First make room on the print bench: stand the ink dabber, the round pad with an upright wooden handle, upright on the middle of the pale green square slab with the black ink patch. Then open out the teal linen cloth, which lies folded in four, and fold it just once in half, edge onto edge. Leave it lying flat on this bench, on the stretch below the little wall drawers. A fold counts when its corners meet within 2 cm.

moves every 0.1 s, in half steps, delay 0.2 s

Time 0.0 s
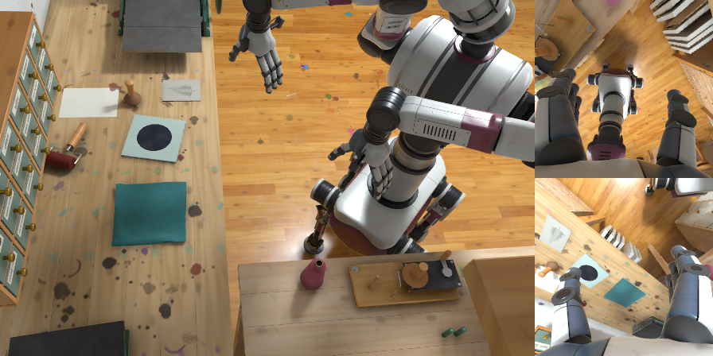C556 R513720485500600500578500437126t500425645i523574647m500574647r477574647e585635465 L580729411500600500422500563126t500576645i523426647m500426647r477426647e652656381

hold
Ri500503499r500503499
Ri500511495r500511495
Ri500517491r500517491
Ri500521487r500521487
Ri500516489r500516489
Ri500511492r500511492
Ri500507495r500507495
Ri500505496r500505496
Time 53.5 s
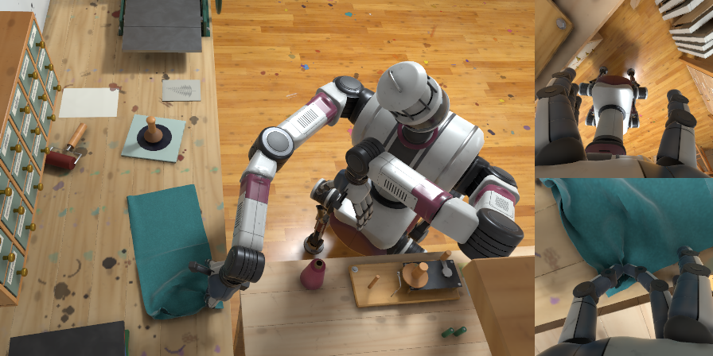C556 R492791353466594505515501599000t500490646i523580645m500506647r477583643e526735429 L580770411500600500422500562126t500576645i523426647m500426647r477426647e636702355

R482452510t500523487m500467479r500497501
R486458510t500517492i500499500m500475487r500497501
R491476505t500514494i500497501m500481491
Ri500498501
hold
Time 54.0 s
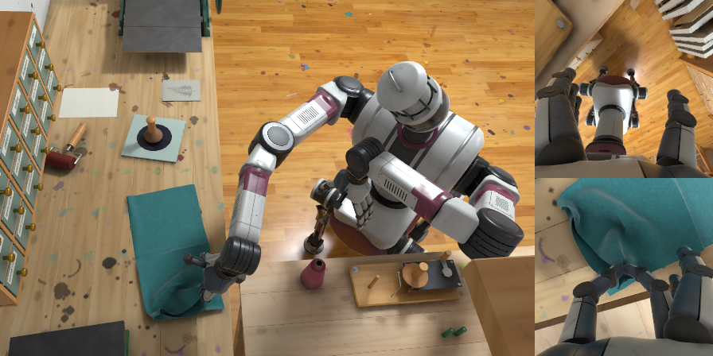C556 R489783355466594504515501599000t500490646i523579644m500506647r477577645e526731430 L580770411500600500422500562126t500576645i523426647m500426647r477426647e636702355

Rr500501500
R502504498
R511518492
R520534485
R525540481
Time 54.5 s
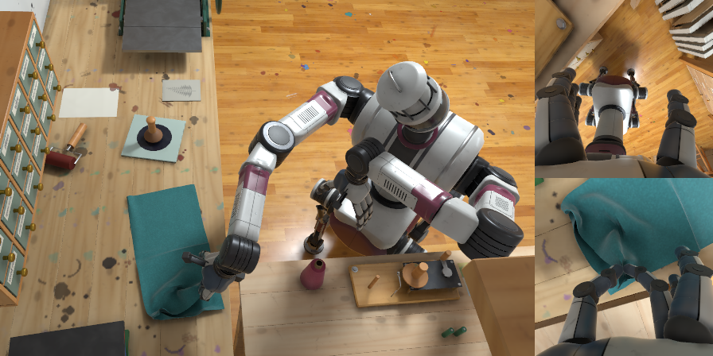C556 R489782355466594504515501599000t500490646i523577645m500506648r477578645e526731430 L580770411500600500422500562126t500576645i523426647m500426647r477426647e636702355

R523536481
R516524488
hold
hold
hold
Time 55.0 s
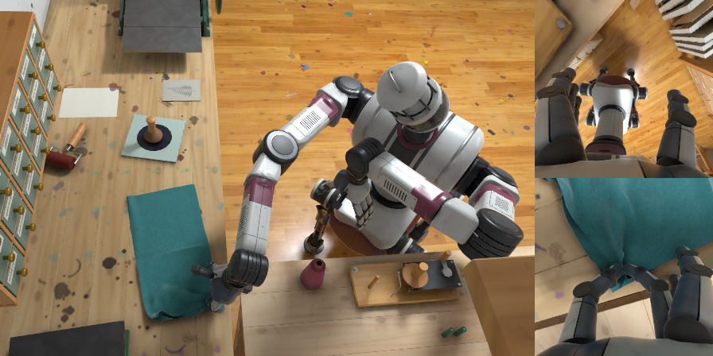C556 R494790351466594505515501599000t500490646i523577645m500506648r477578645e529735426 L580770411500600500422500563126t500576645i523426647m500426647r477426647e636702355

hold
Rt500511495i500503499m500484492r500502499
Rt500501497i500512494m500497496r500512493
Rt500489499i500518489m500512499r500518489
Rt500485499i500520487m500517499r500515491
Rt500484500i500515489m500518501r500513491
Rt500491500i500509493m500510501r500510492
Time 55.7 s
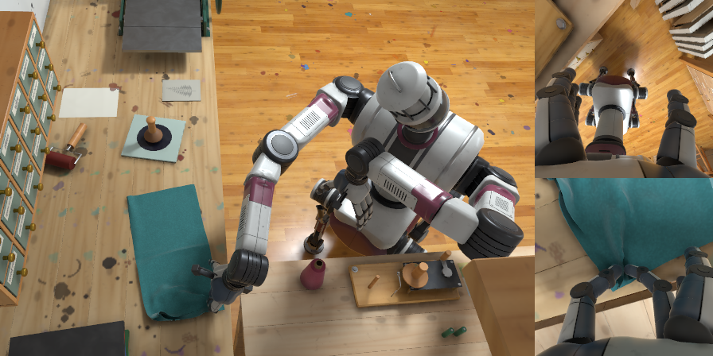C556 R494790351466594504515501599007t500486645i523590638m500511646r477591638e529735426 L580770411500600500422500562126t500576645i523426647m500426647r477426647e636702355

Rm500504500
hold
hold
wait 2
R500494500
R500490502
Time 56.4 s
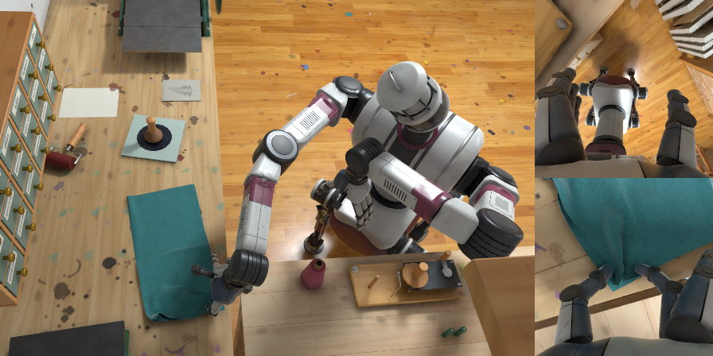C556 R494790351466594504515501599032t500475645i523603629m500524646r477603629e529735426 L580770411500600500422500562126t500576645i523426647m500426647r477426647e636702355

R495492509
R489500517
R490510515
R497514506
R500514500
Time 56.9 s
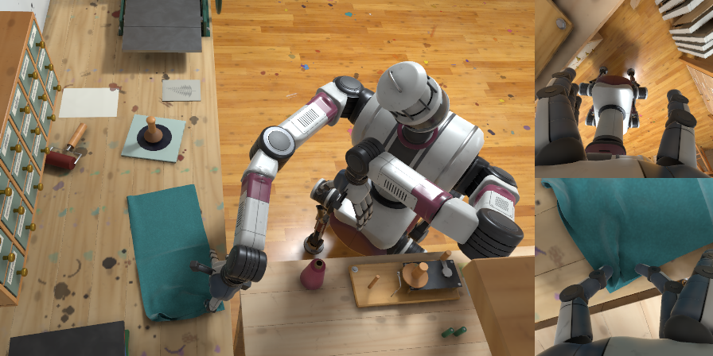C556 R492789353466594504515501599032t500475645i523603629m500524646r477603629e527734428 L580770411500600500422500562126t500576645i523426647m500426647r477426647e636702355

R500510500
hold
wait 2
R500504500
Rm500500501
hold
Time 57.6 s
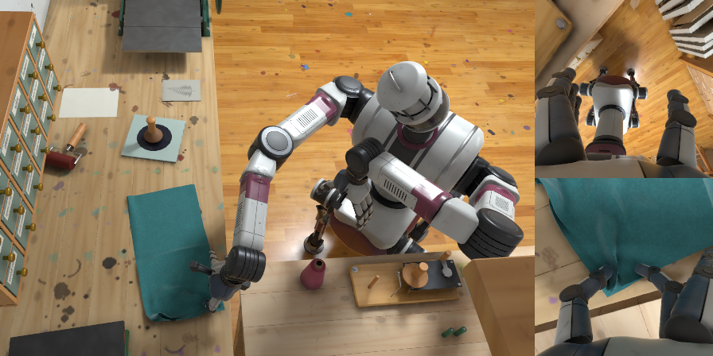C556 R492792353466594504515501599032t500474645i523603629m500524646r477603629e526735429 L580770411500600500422500563126t500576645i523426647m500426647r477426647e636702355

hold
Rt500505500m500495500
hold
Rt500505500m500495500
Rt500505500m500495500
Rt500505500m500495500
Rt500506500m500495500
Rt500505498m500494498r500499501
Rt500514495i500497502m500481492r500495504
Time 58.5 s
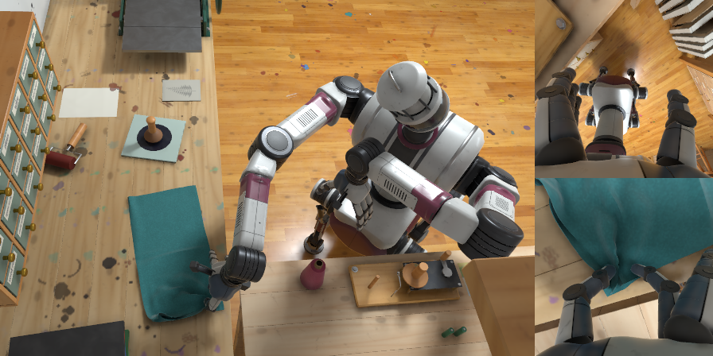C556 R492792353466594504515501599020t500479645i523603629m500517646r477603629e526735429 L580770411500600500422500562126t500576645i523426647m500426647r477426647e636702355

Rt500521491i500494505m500471485r500494505
Rt500521490i500494505m500473484r500494505
Rt500516493i500494505m500481490r500494505
Rt500511496i500494505m500486494r500494505
Rt500505499i500493505m500495499r500493505
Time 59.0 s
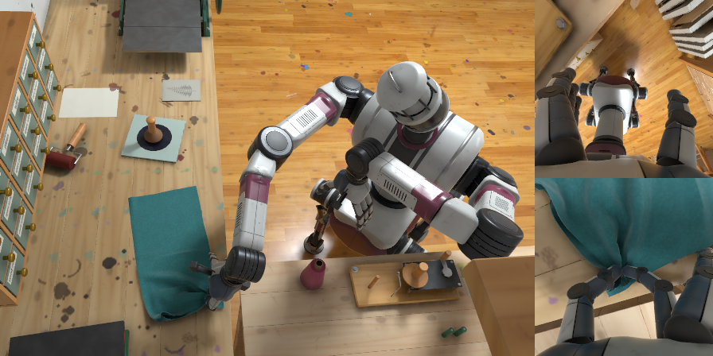C556 R492792353466594504515501599000t500488643i523598633m500505642r477598633e526735429 L580770411500600500422500562126t500576645i523426647m500426647r477426647e636702355

R500500500t500501500i500493505m500501501r500493504
Ri500497502m500502501r500496503
Rt500500501m500502501r500498501
Ri500503498r500499500
Rm500500501r500503498
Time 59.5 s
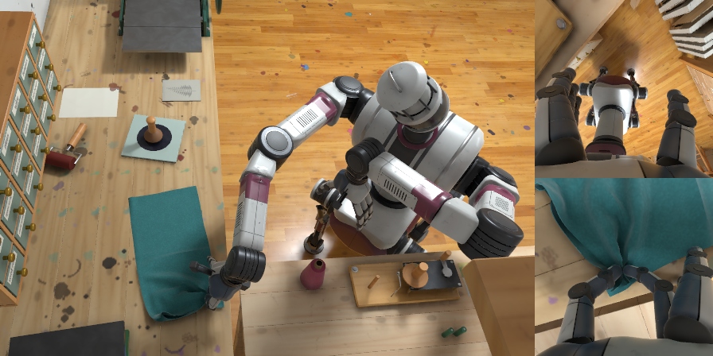C556 R492792353466594504515501599001t500488643i523589640m500507644r477589640e526735429 L580770411500600500422500562126t500576645i523426647m500426647r477426647e636702355

Ri500504497m500500501r500502498
Ri500505496m500500501r500503498
Rr500503498
Rt500503499m500495498r500505497
R498500500t500509496i500499501m500486493r500501499
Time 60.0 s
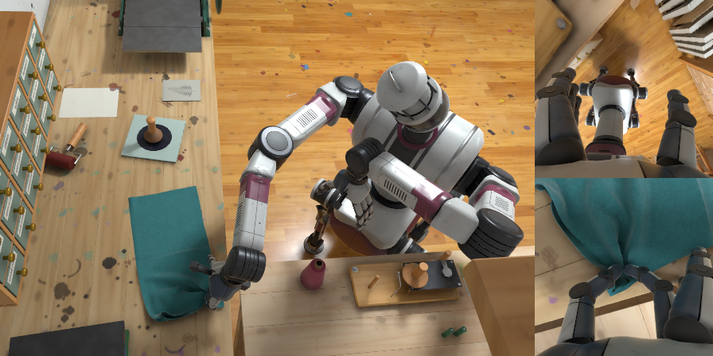C556 R492792353466594504515501599002t500488644i523593637m500508645r477590639e526735429 L580770411500600500422500563126t500576645i523426647m500426647r477426647e636702355

Rt500516492i500496503m500477487r500497502
R500500500t500517491i500494504m500476486r500495504
Rt500511495i500494504m500484492r500493504
Rt500508497i500494504m500489495r500494504
Ri500493504r500497502
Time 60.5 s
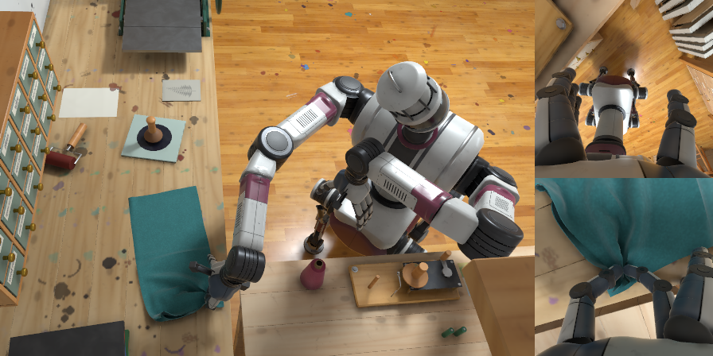C556 R492792353466594504515501599000t500489644i523592637m500506644r477592638e526735429 L580770411500600500422500562126t500576645i523426647m500426647r477426647e636702355

Rr500495502
Ri500496502m500488495r500497502
Ri500496502
Rt500510496i500496502m500486494r500496502
Rm500486493r500499500
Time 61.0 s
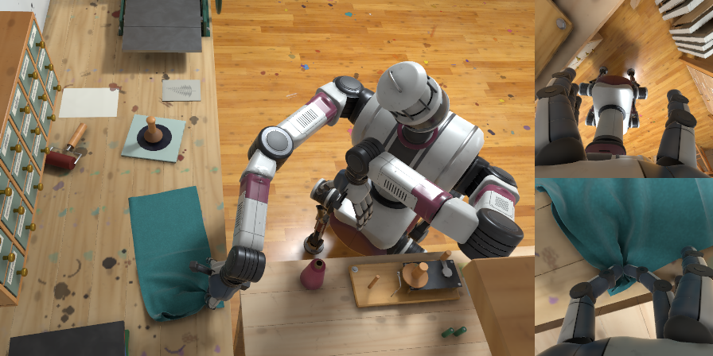C556 R492791353466594505515501599000t500489644i523584643m500507645r477585642e526735429 L580770411500600500422500563126t500576645i523426647m500426647r477426647e636702355

R498498500t500511495i500497501m500485492r500499500
R492482503t500514494m500481490r500497502
R487462508t500515493i500498501m500480489r500495502
R484452510t500509496i500498501m500488494r500496502
R487458508
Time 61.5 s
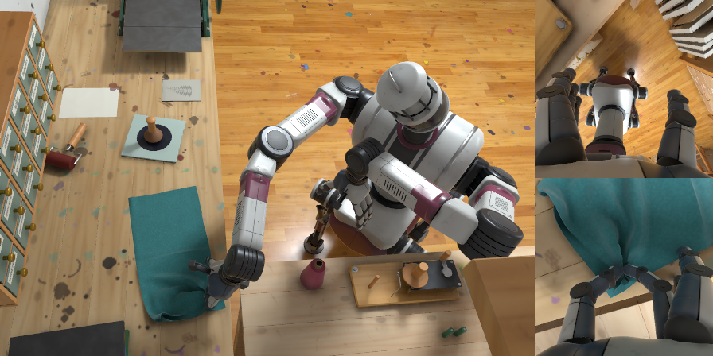C556 R491789354466594505515501599000t500489644i523579645m500507645r477583643e526734429 L580770411500600500422500563126t500576645i523426647m500426647r477426647e636702355

R491476505i500499500r500497501
R496492501
hold
R500500500
hold
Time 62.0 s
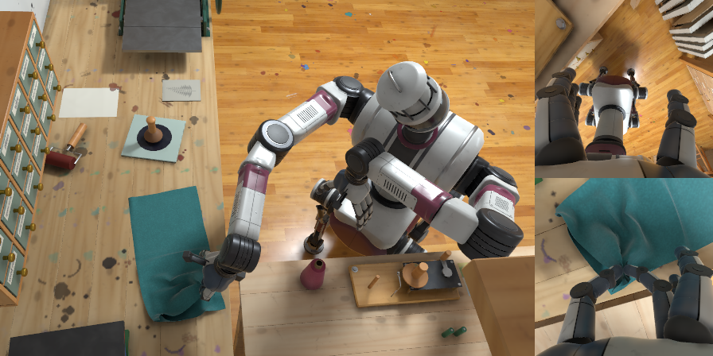C556 R489782355466594504515501599000t500490644i523577645m500507645r477578645e526730430 L580770411500600500422500562126t500576645i523426647m500426647r477426647e636702355

hold
Li500497499r500497499
Li500489495r500489495
Li500483491r500483491
Li500485492r500485492
Li500484489r500484489
Li500487490r500487490
Li500490492r500490492
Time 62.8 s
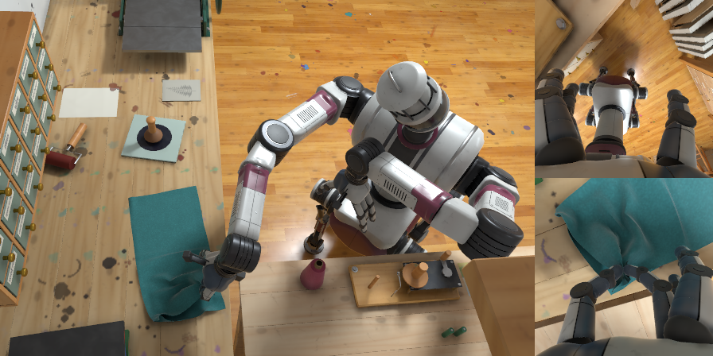C556 R489782355466594505515501599000t500490644i523577645m500507645r477577645e526730430 L580770411500600500422500563126t500576645i523411639m500426647r477411639e636702355

hold
Lt500498500m500502500
R494494501500496502500 L492492497498502502500t500490500m500510500e496506497
R486486502501488504500 L483482491495504503500t500488500m500512500e493516493
R475476504503478507500 L470470483493508507500t500489500m500511500e486518498
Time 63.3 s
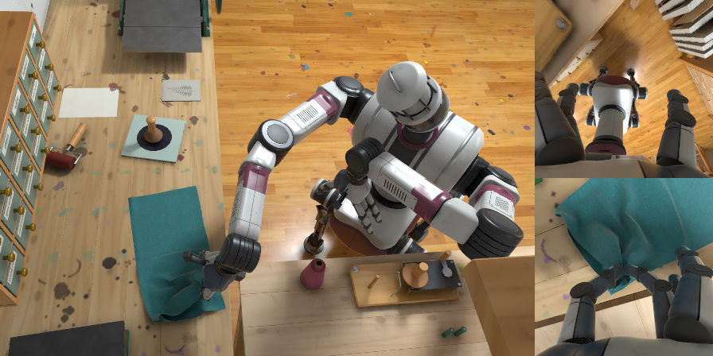C556 R489782355466594505515501599000t500490644i523577645m500507645r477577645e526730430 L580770411500600500422500563126t500575645i523397629m500427647r477397629e636702355

R471466508505472509500e485486518 L461460478488510510500t500492499m500511499e484516500
R466462511506468511500t500510496i500501500m500485493 L455456477488510510500t500493500m500511500e483510506
R462464509506466511500t500513494m500482491 L449456474488510510500t500494500m500511500
R460460508504464511500t500515493m500479489 L448456470486512512500t500493500m500512500
R460462512504464511500t500517491m500475486 L446458468486512512500t500493499m500512500
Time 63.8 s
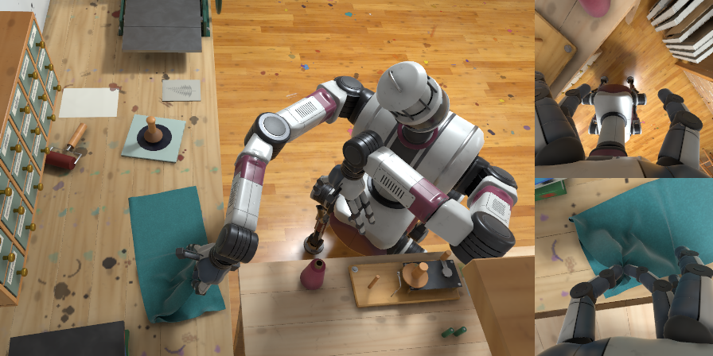C556 R482775357460592500495498600000t500490644i523577645m500507645r477577645e522728434 L571762406493600493426500568098t500560645i523397629m500445646r477397629e632706355

R460474512506464513500t500519490m500473483 L441472461488512514500t500492499m500512500
R460484512504464513500t500521489m500471482 L440486457488512514500t500492500m500512500
R461486515504466513500 L440494453488512514500t500491500m500512500
R459486518504466513500 L436500452489512517500t500491500m500505500
R459490516504464513500 L435504446489512517500t500490500m500505500
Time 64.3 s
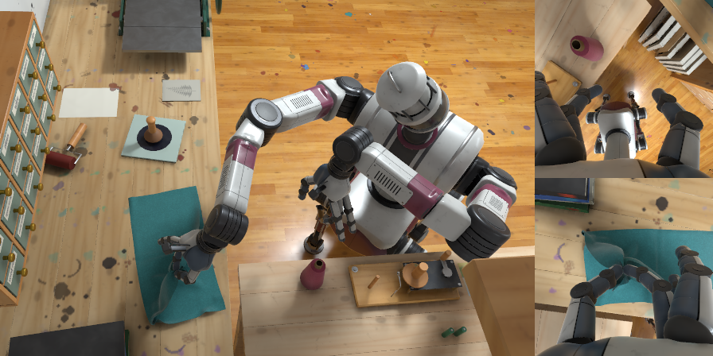C556 R472767359452587490464491593000t500490644i523578645m500507645r477577645e517723443 L556753396481597484434500575071t500551645i523397629m500462647r477397629e630704358

R459492516502464512500 L433504446489512517500t500491500m500504500
R461490517502464512500 L435506448487512516500t500489500
R463490515504466513500 L437508448487514516500m500501500
R464494513504468513500 L435514448489512517500t500490498i500503502m500516496r500503502
R466498513502470510500 L431522445492510515500t500496500i500501500m500501500r500501500
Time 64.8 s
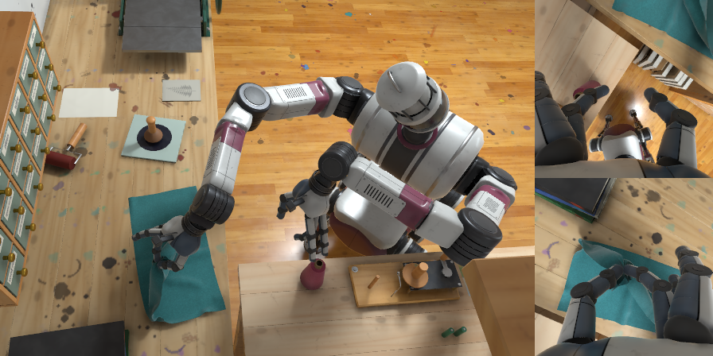C556 R461764363447581476438482576000t500490644i523578645m500507645r477577645e510723454 L539753383467592477443500582049t500538645i523397629m500471647r477397629e628707358

R467500515502472510500 L426532443492510515500t500491498i500501501m500511497r500501501
R470502514502474510500 L422540440492510515500t500499501i500498499m500493502r500498499
R472504510502478510500t500518490i500499500m500474484 L424544440492508515500m500494501
R474504510503480508500t500515493m500478488r500499500 L427544445492508515500
R480502509503482507500t500509496i500498501m500487494r500498501 L440536455494506513500
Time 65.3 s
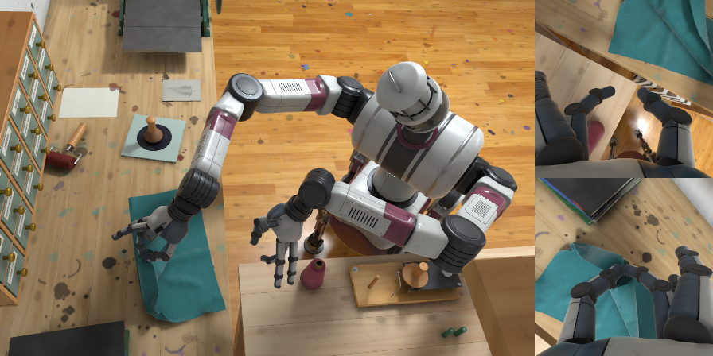C556 R452763367447577464422472556000t500490644i523578645m500507645r477577645e505724464 L520759368454585474452500588031t500528644i523398629m500480645r477398629e622716357

R485502506501486506500i500499500r500499500 L457526465496504512500
R491500505499492504500r500501500 L475516480497502508500
Rt500509496i500501500
R500500500 L498502500
Ri500501500
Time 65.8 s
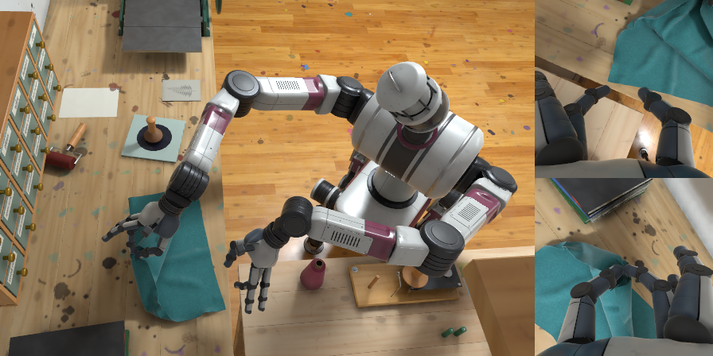C556 R447764368448574458417466544000t500490644i523576646m500507645r477576646e503726468 L506767357445579473456500590040t500530645i523397629m500472646r477397629e617724359

hold
hold
hold
hold
hold
R500500500502500500500
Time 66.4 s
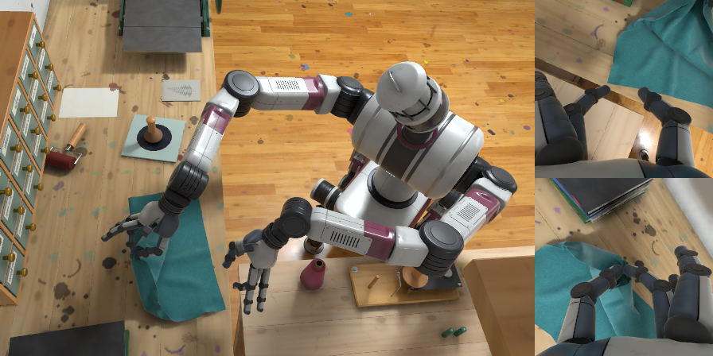C556 R447764368448574458417466544000t500490644i523577646m500507645r477577645e503726468 L506767357445579473456500590040t500530645i523397629m500472646r477397629e617725359

hold
Le501486504
Le502468510
L500500500e501456518
Le501454522
Le500454526
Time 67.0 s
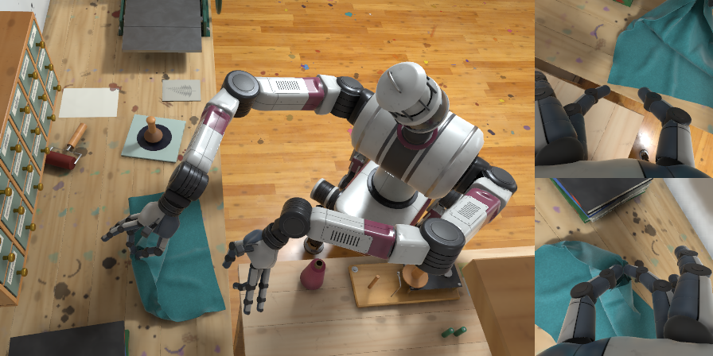C556 R447764368448574459417466544000t500490644i523577646m500507645r477577645e503726468 L506768357445579473456500590040t500530645i523397629m500472646r477397629e617721360

Le498460526
hold
hold
hold
hold
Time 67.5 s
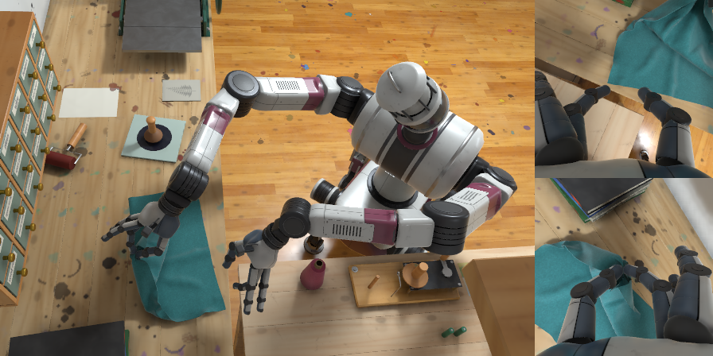C556 R447764368448575459417466544000t500490644i523577646m500507645r477577645e503726468 L506768357445579473456500590040t500530645i523397629m500472646r477397629e617711366

hold
R500500500
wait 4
L489524492
L478550485502500500500
L469572477
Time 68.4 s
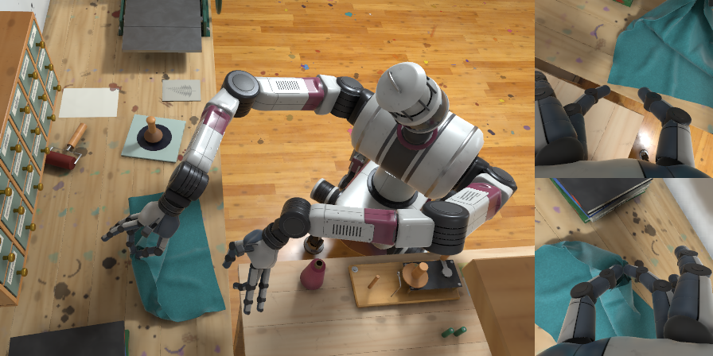C556 R447764368448574459417466544000t500490644i523577646m500507645r477577645e503726468 L506768357445579473456500590040t500530645i523397629m500472646r477397629e617712366

L465576475
L472568482502500502500
L481554489
L489544492
R500500500 L490536497
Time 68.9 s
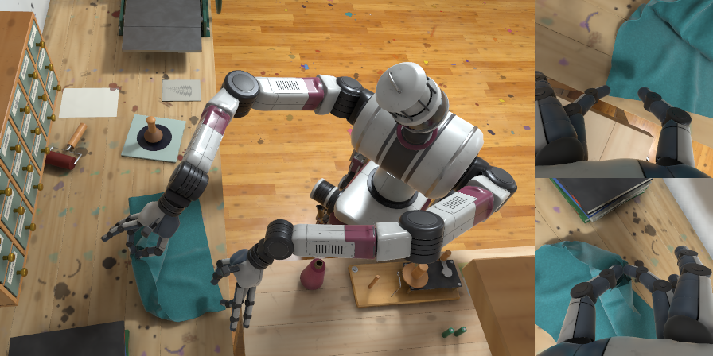C556 R447764368448574459417466544000t500490644i523577646m500507645r477577645e503726468 L499785352444579474456498590040t500530645i523397629m500472646r477397629e610725367

L494522499
L498508500
hold
hold
hold
hold
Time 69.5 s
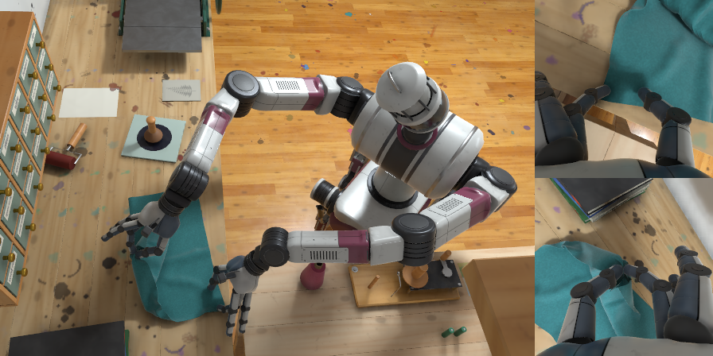C556 R447764368448574459417466544000t500490644i523577646m500507645r477577645e503726468 L497792351444579474456498590040t500530645i523397629m500472646r477397629e608731367

hold
L500502500
L500506500
L500508500
L500510500
hold
Lt500499500
Lm500499501
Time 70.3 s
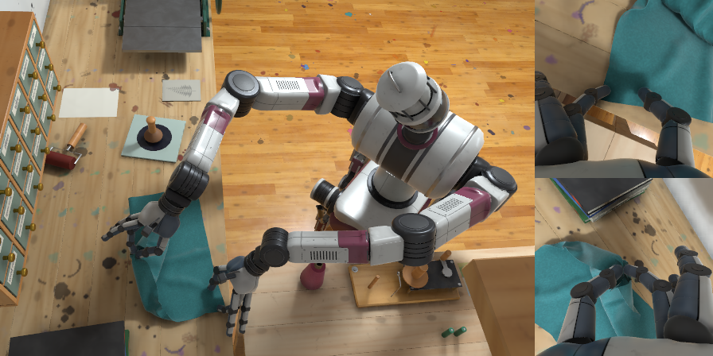C556 R447764369448574459417466544000t500490644i523577646m500507645r477577645e504726468 L497792351444578474456498590040t500530645i523397629m500472646r477397629e608731367

Lt500499499
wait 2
L500508500t500495500m500504501
hold
Lm500504500
Lt500496500m500505500
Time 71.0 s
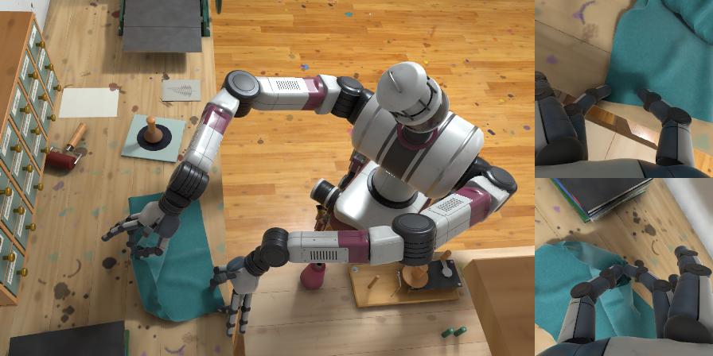C556 R447764368448574459417466544000t500490644i523577646m500507645r477577645e503726467 L497792350444578473456499590037t500528645i523397629m500474646r477397629e608731367

Lt500496500
L499506504t500495500
L499508504m500505500
Lt500495500m500505500
Lt500495500m500505500
Lm500501500
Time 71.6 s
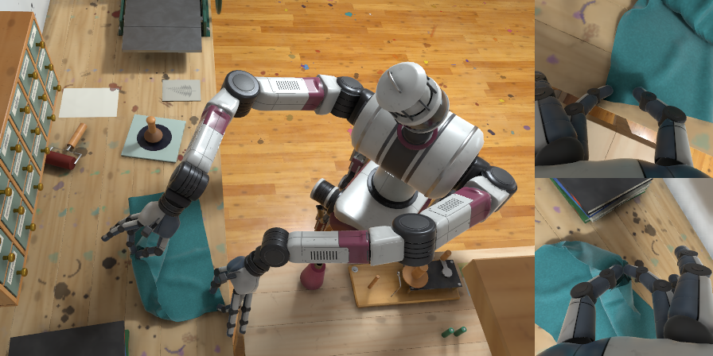C556 R447764368448574459417466544000t500490644i523577646m500507645r477577645e503726468 L497792350444578473456499590028t500522645i523397629m500476647r477397629e608731367

Lt500495500
Lt500495500
L498510502t500495500
Lt500495500m500501500
Lt500495500
Lt500495500
Lt500494500
L500508498
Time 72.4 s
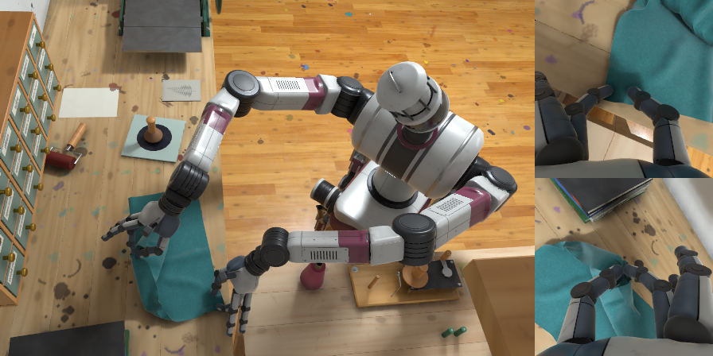C556 R447764369448574459417466544000t500490644i523577646m500507645r477577645e503726468 L497792351444578474456498590020t500514645i523397629m500476647r477397629e608731367

Lt500494500
L501510496t500493499
Lt500493499
Lt500493499
Lt500494499
Lt500492496i500501501m500513496r500501501
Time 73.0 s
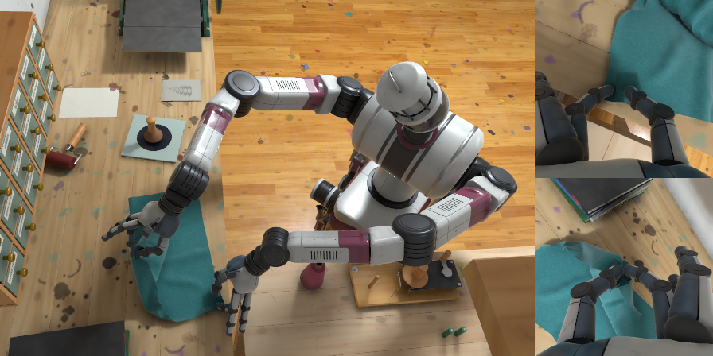C556 R447764369448574459417466544000t500490644i523577646m500507645r477577645e503726468 L497792351443578474456498590014t500508646i523397629m500477647r477397629e608731367

Lt500484491i500504503m500526490r500504503
Lt500478486i500507506m500534483r500507506
Lt500481489i500506505m500526487r500506505
Li500506505r500506505
Lt500483490i500506505r500506505
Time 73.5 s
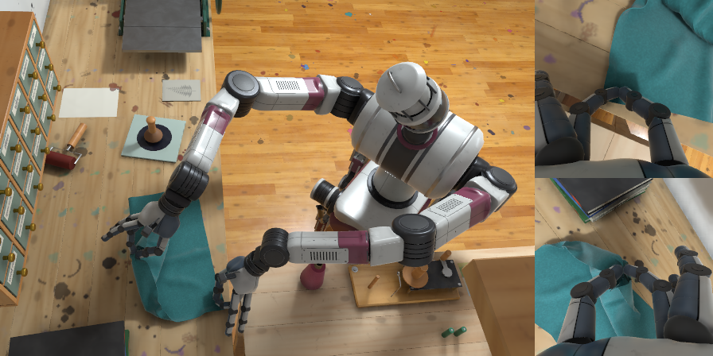C556 R447764368448574459417466544000t500490644i523577646m500507645r477577645e503726468 L497792351444579474456498590000t500500642i523401632m500488643r477401632e608731367

L500508498i500506504r500506504
L500510498t500483490
Li500504502r500504502
Li500505503r500505503
Li500506503r500506503
Li500506503r500506503
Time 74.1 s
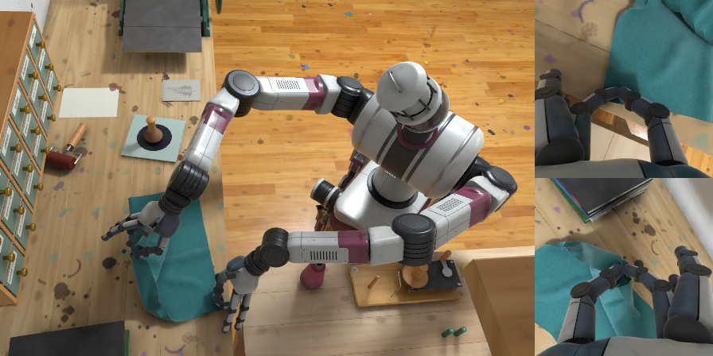C556 R447764369448574459417466544000t500490644i523577646m500507645r477577645e503726468 L497792351444578474456498590000t500499642i523412640m500488644r477412640e608731367

hold
Li500505502r500505502
hold
Li500504502r500504502
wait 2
L498488498
L496468497
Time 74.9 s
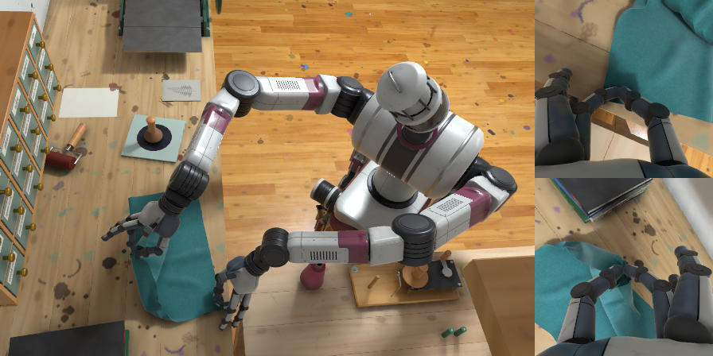C556 R447764369448574459417466544000t500490644i523577646m500507645r477577645e503726468 L497792351444578474456498590000t500499642i523422645m500488644r477421645e608731367

L492452499t500485491m500523489
L494454501t500484490m500525487
L496474501t500483489m500527486
Lt500507503i500475484m500500503r500475484
L500502500
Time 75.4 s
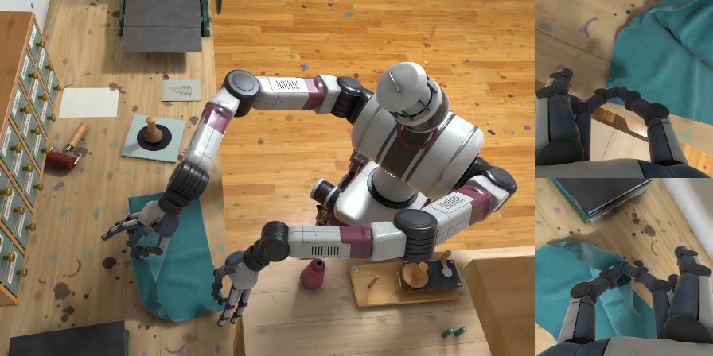C556 R447763369448574458417466544000t500490644i523577646m500507645r477577645e503726468 L496783351444579474456498590000t500499642i523423645m500488644r477422645e608729369

Lt500506502i500480486m500501502
R500500500 L500500500m500504500
Lm500505500
Lm500505500
Lm500505500
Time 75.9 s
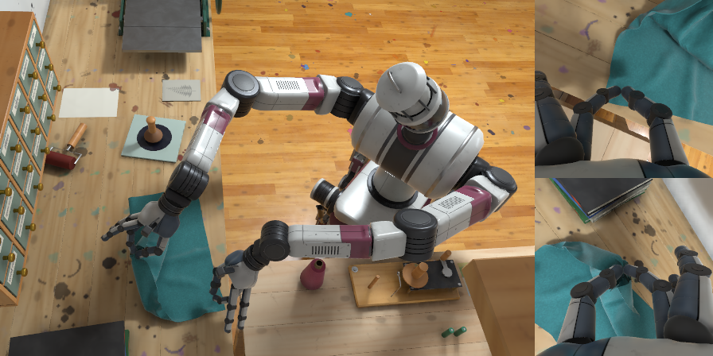C556 R447764368448574459417466544000t500490644i523577646m500507645r477577645e503726468 L496783351444579474456498590000t500506645i523398630m500489647r477398630e608728369

Lt500497499m500505498
Lt500488494i500503502m500518491r500502502
Lt500490495i500506505m500514493r500508506
Lt500497499i500506505m500505498r500508506
Lt500498499i500506505m500504498r500506505
Li500506505m500504498r500507505
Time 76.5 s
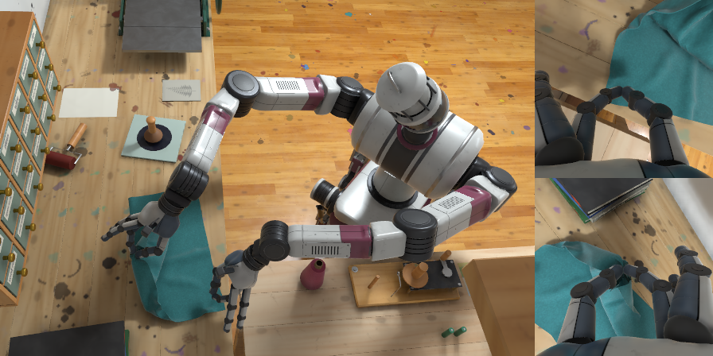C556 R447764368448574459417466544000t500490644i523577646m500507645r477577645e503726468 L496783351444579474456498590000t500505645i523401632m500493646r477403634e607728369

Li500505504m500504498r500505503
Lt500498498i500502501r500501500
Lt500499499i500499499m500503499
L500504500t500510500i500495496m500493500r500494496
L500506502500502500500t500524501i500492493m500479501r500492494
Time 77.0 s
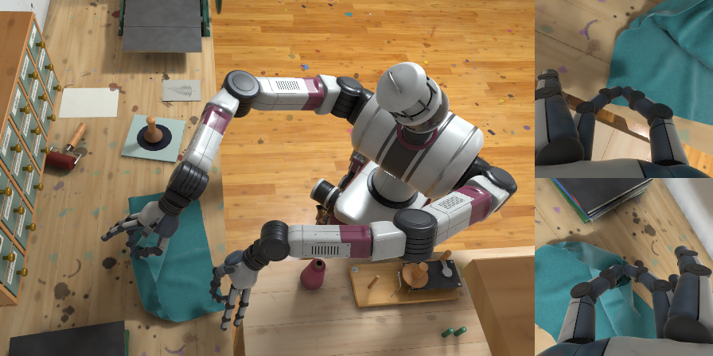C556 R447764368448574459417466544000t500490644i523577646m500507645r477577645e503726468 L496783351444579474456498590000t500506645i523408638m500492647r477409638e607728369

L500506502t500530500i500491493m500472500r500491493
L502506502500502498500t500525500r500493494
L502508502500502498500
L500510502500504498500m500496500
L500510502t500502500
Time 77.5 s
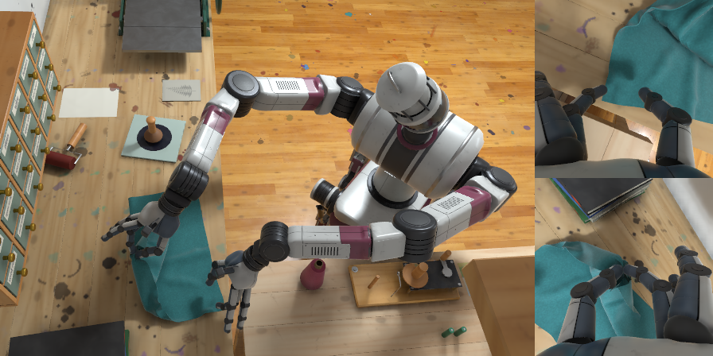C556 R447764368448574459417466544000t500490644i523577646m500507645r477577645e503726468 L496785351444579475457499590050t500534645i523397629m500466647r477399630e607729369

L500510502500502500500
L502510502500504498500
L502512502500504498500
L500512502
L500512502500504498500
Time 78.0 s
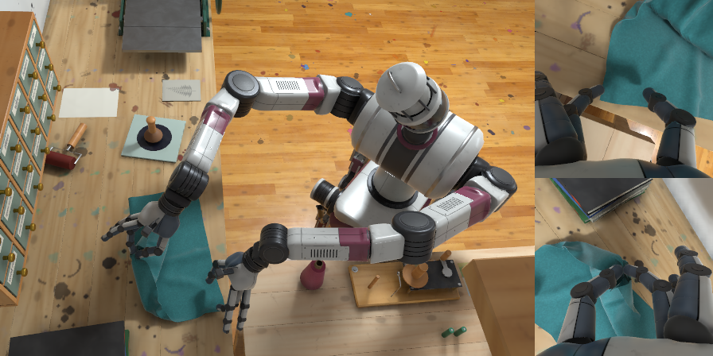C556 R447764368448574459417466544000t500490644i523577646m500507645r477577645e503726468 L496787352445580477460499592056t500538645i523398630m500464647r477398629e607730368

L501512504
L501512504498504498500
L502512502
L500510502500504500500
hold
